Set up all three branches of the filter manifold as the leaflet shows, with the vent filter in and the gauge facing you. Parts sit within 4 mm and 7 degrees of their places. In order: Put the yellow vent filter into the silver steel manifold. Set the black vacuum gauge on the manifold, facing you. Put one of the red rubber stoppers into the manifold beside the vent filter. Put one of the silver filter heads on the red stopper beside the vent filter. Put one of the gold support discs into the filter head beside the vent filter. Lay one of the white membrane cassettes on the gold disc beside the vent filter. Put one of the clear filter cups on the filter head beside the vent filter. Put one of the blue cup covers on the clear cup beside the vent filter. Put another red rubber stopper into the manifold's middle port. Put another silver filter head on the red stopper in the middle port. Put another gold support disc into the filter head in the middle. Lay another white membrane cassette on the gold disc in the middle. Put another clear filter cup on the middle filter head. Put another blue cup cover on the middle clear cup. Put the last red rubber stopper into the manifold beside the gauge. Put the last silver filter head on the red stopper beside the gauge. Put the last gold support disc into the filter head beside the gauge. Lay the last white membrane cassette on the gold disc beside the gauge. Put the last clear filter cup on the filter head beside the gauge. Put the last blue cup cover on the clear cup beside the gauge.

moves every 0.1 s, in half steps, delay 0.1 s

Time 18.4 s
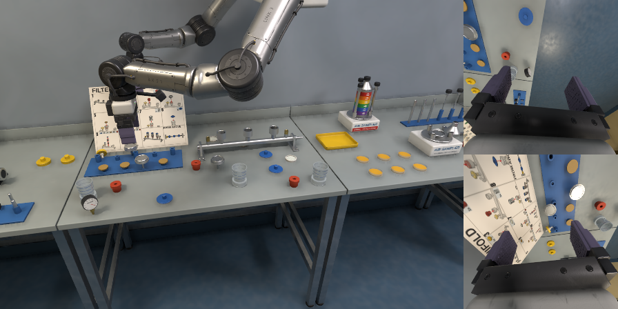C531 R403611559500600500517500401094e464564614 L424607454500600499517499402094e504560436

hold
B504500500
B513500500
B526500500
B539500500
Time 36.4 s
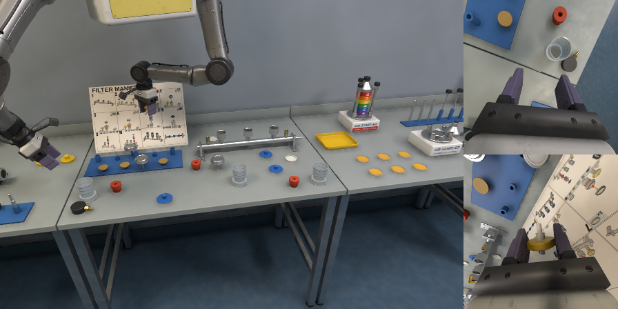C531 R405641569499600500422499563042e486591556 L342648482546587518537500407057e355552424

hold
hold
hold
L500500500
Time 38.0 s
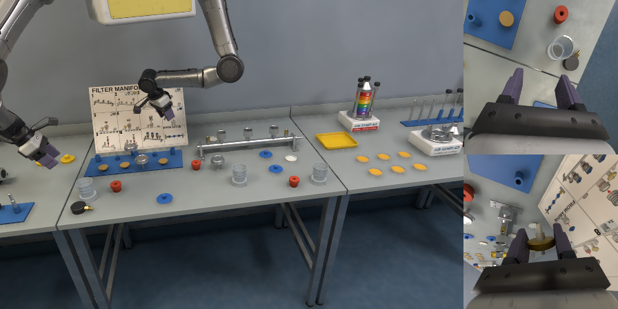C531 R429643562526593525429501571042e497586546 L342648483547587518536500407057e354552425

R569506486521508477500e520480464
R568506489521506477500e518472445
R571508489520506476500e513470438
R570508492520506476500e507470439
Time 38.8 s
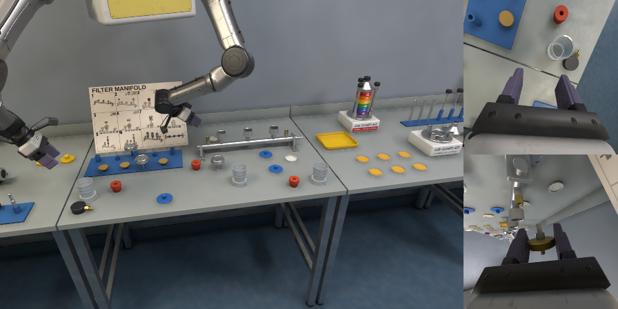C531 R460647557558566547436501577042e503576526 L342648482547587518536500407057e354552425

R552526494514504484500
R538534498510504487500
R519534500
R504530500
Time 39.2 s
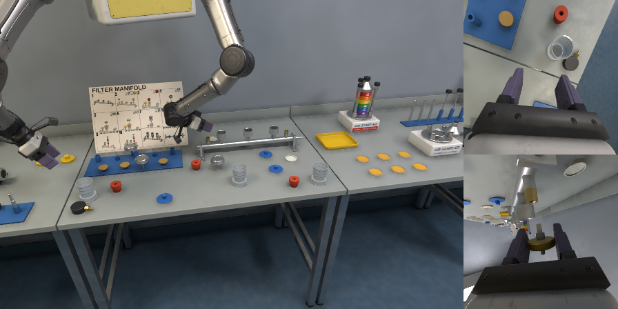C531 R471653556568552552438501579042e502575524 L342648482547587518536500407057e354552425

R500518500
R498506501
hold
hold
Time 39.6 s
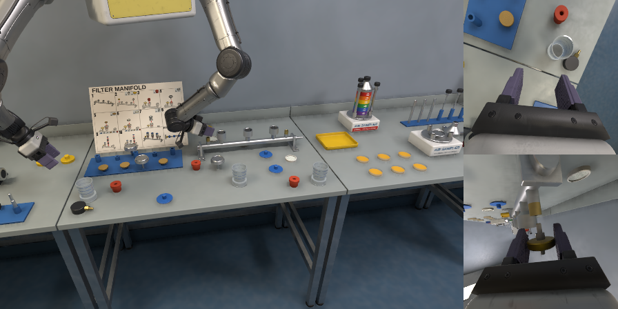C531 R472657556568552552439501579042e500577525 L342648482547587518536500407057e354552425

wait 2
R502502499
R502508496
R502510496
R501508497
R500506500
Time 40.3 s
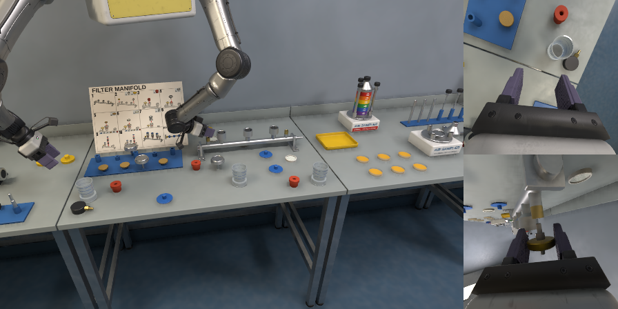C531 R472658555568551552439501579042e499577525 L342648482547587518536500407057e354552425

R500506500
R500506500
hold
R500502500
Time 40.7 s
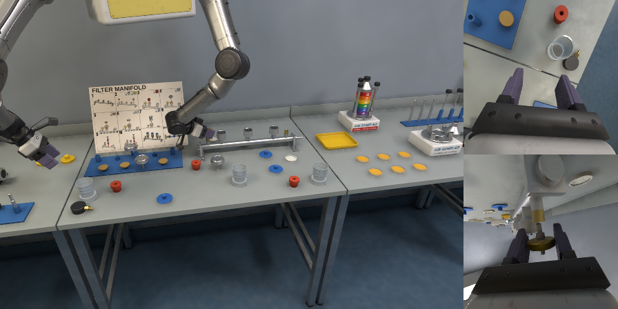C531 R472659555568552552439501579042e498577526 L342648482547587518536500407057e354552425

R499502498
R499502498
R500504500
R500504500
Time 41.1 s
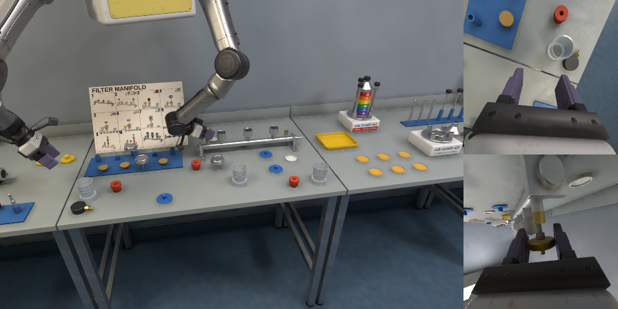C531 R472660555568552552439501579042e498578526 L342648482547587518536500407057e354552425

R502506499
R502508499
R500500500
hold
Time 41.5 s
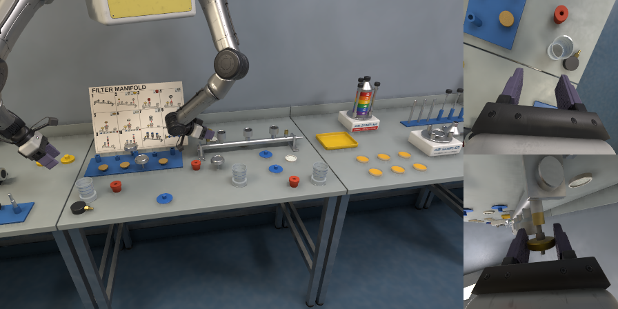C531 R472660555568551552439501579042e498578526 L342648483547587518536500407057e354552425

R502500499
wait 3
R503500501
hold
R503500501
hold
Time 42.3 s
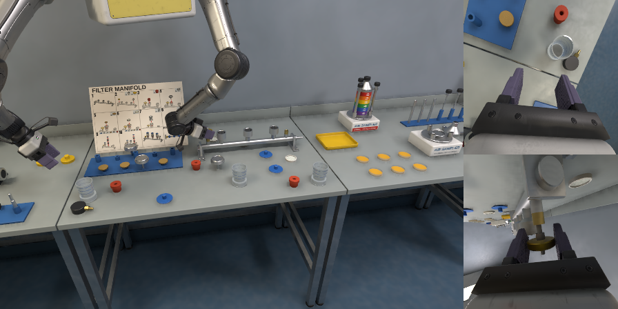C531 R472660555568552552439501579042e498578526 L341648482547587518536500407057e354552425

R503502501
hold
R503504501
hold
R503506501
R501506502
R502500499
hold
R503500501
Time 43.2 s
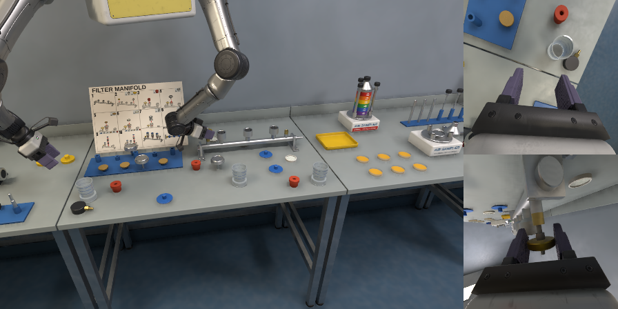C531 R472660555568552552439501579042e498578526 L341648483547587518536500407057e354552425

hold
hold
hold
hold
R503502501
hold
R503504501
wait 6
R506504501
R506504499
R503502498
hold
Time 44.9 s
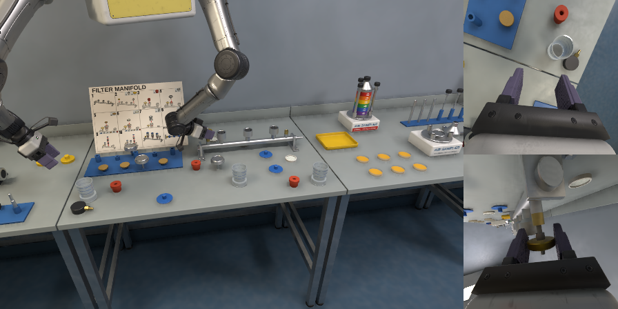C531 R472660555568552552439500579042e498578526 L341648483547587518536500407057e354552425

R503504498
R503504501
hold
hold
R504502502
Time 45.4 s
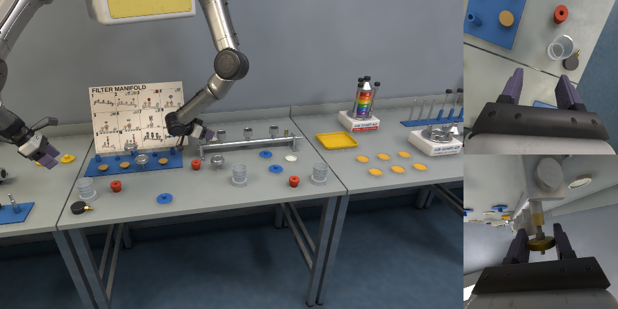C531 R472661555568552552439501579042e498578526 L341648482547587518536500407057e354552425

R502502503
hold
R501504502
hold
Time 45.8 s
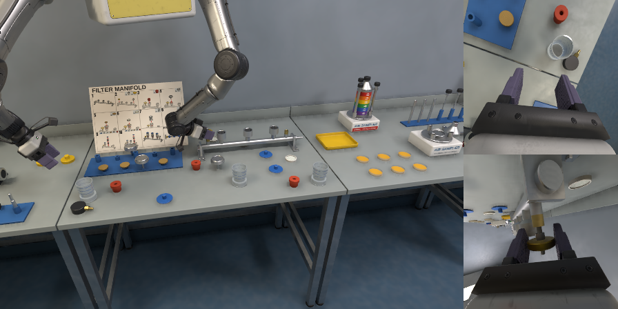C531 R472661556568552552439501579042e498578526 L341648482547587518536500407057e354552425

R501504502
R501504502
R500504500
R500506500
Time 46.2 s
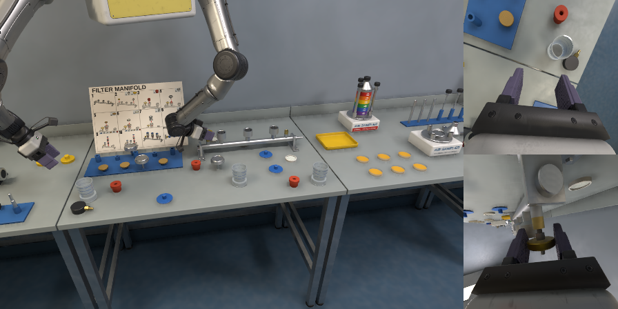C531 R472662556568552552439501579042e497578526 L342648482547587518536500407057e354552425

R500506500
R500506500
R500506500
R500508500
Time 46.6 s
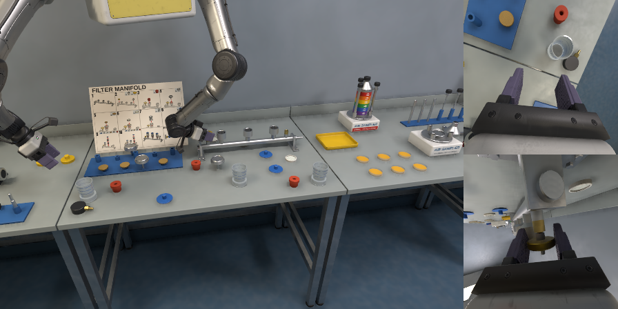C531 R472663555568552552439501579042e496579527 L342648482547587518536500407057e354552425

R500508500
R500508500
R500510500499500498500
hold
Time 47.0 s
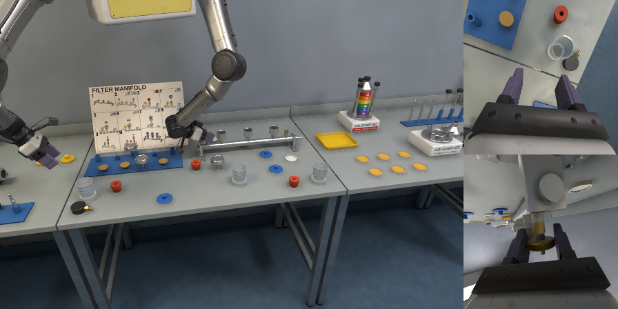C531 R472663555568551552439501579042e495579527 L342648483547587518536500407057e354552425

R500508500
R500506500500500500500
hold
R501506502500500500500
R499500498
hold
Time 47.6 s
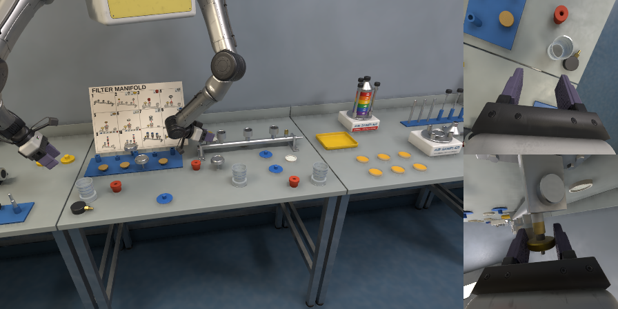C531 R472663556569550553439501579042e495579527 L342648483547587518536500407057e354552425

L500500500
hold
hold
hold
hold
R499498498
hold
R500500500
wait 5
R499500498500500500515
R499500498500500500511
hold
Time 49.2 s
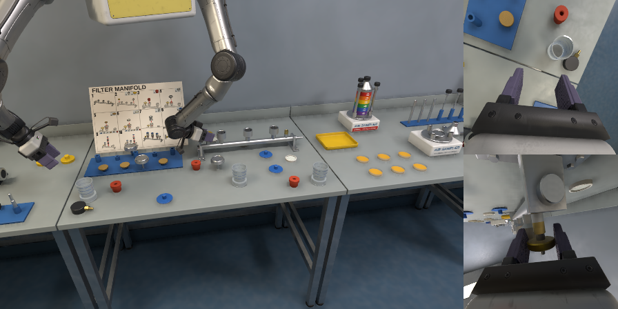C531 R472663556569550553439501579042e495579527 L342648483547587518536500407057e354552425

hold
hold
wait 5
R499500503
hold
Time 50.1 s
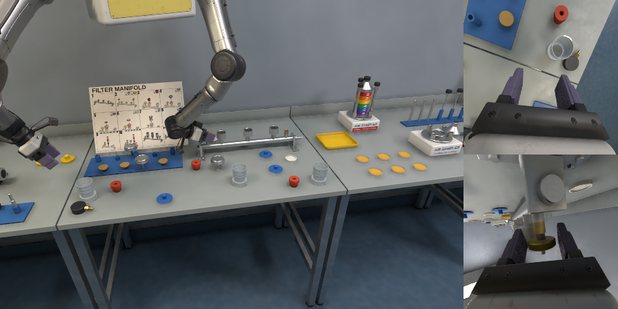C531 R472663555569550553439501579053e495579527 L342648483547587518536500407057e354552425

hold
hold
R493492493 L501502490502498499500
R484482486 L502506480502496496500
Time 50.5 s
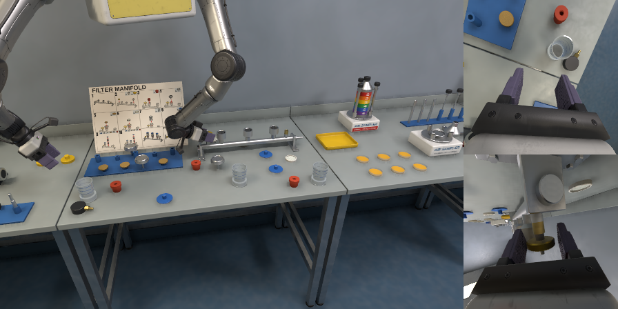C531 R472663556569550553439501579053e495579527 L342648482547587518536500407057e354552425

R477466481 L502508466503492493500
R475452482e501480467 L500512458504488491500
R480444482498500501500e504470453 L503516451505488490500
R485444483498500504500 L504516449505488490500
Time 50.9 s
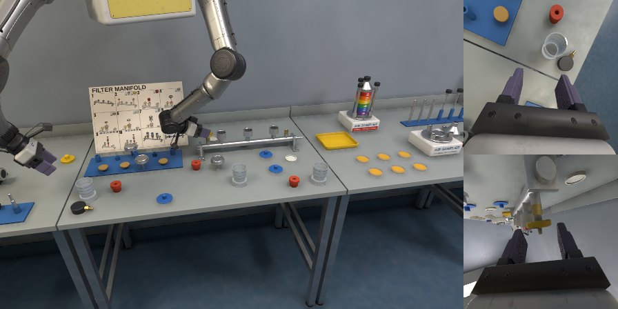C531 R467655552569550552439501579053e495577522 L342650475550583524542500409057e356551424

R490450487495500508500 L505516447505486490500
R490458492491498512500 L505516450505486490500
R494468490485498518500 L503516451505488490500
R494476487483498522500 L504516453507488489500
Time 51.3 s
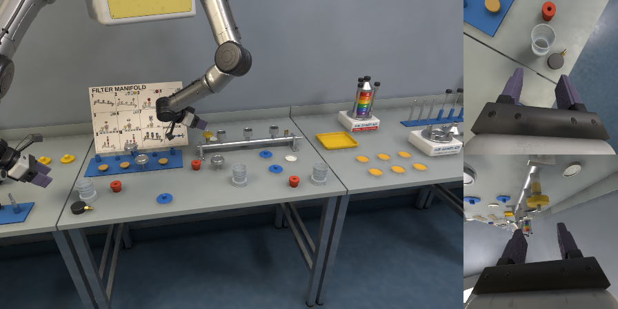C531 R464644549564559549438501579053e499570515 L343654463554578532551500414057e360552423

R494482487481498523500 L509520457505488490500
R494482487481498523500e542480507 L513522464504488491500
R494482487481498523500 L517526473505490492500
R494482487481498523500 L520530483505490492500
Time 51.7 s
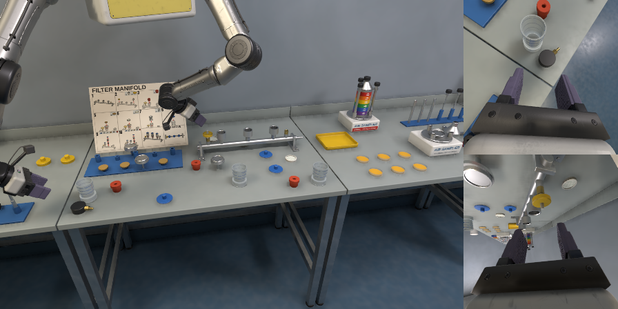C531 R463640546551575541437501578053e508565514 L345658454556572541559500419057e362555426

R493482488482500525500e539478506 L524534490505490492500
R493482488482500525500 L527536498505492492500
R494482487483498522500 L526536505504494495500
R493484485484498519500 L525534506504494495500
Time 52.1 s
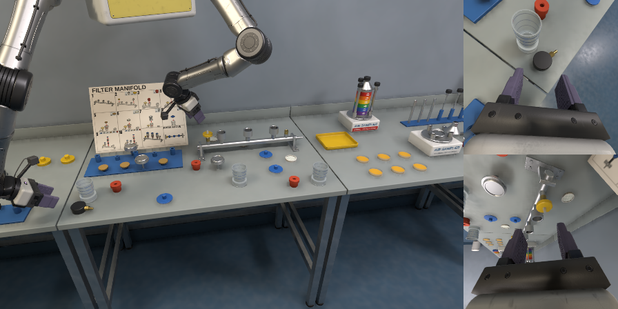C531 R461636543536588530436500577053e516560516 L350666453557567548564500423057e363563431

R495488491486500516500 L519528505502496496500
R498492497493500511500 L513518506501496497500
R499498498496500505500 L506508501
R499500498498500501500 L502502499500500500500
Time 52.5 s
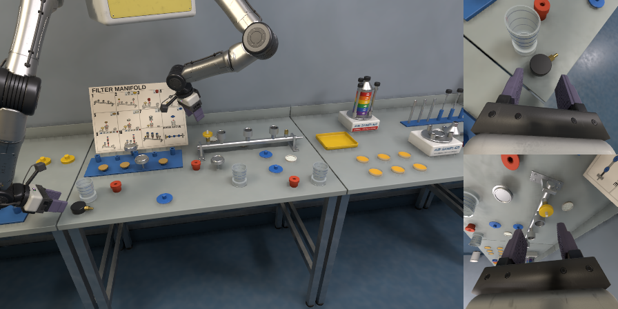C531 R461633542526594522436500577053e521556517 L354671454557564551567499426057e364568437

hold
hold
L503504501
L505508504
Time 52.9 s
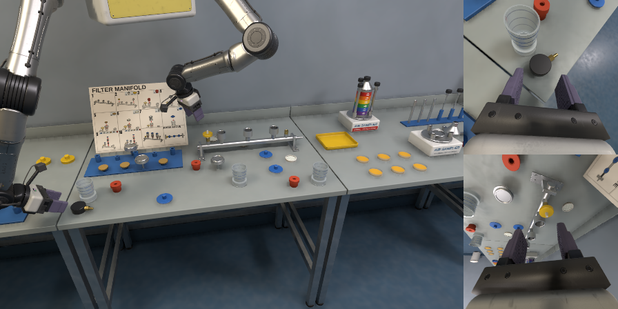C531 R460633542526594522436500577053e521556517 L354671454557564551567500425057e364569437

L512514512
L517518516
L519520516
L519522516
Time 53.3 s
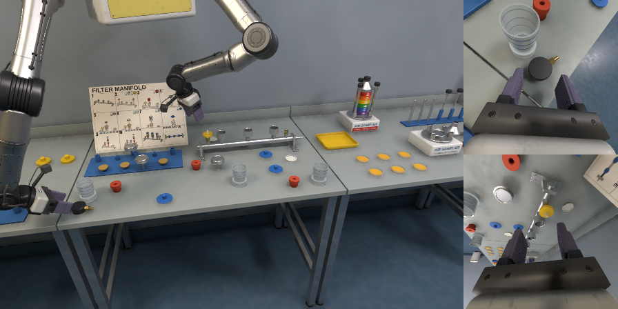C531 R460634542526594522436500577053e521556517 L357674456557564551567500426057e365571439

L519522516
L519520516
L517518516
L514518515
